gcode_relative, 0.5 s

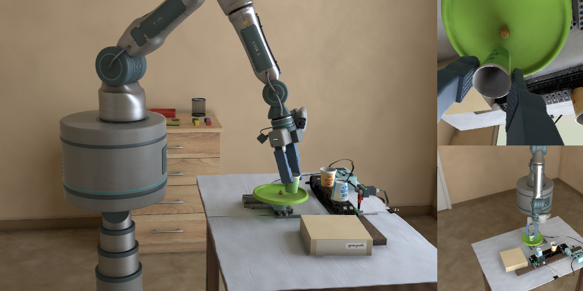R 535 -306 117, 24 -20 -95, 66 75 1, 39. Camera 123 -1725 592, 13 96 -25, 99 -13 1

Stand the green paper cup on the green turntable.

G91 G1 X0.5 Y-0.3 Z-10.9 A-0.4 B0.0 C0.0 S37.6
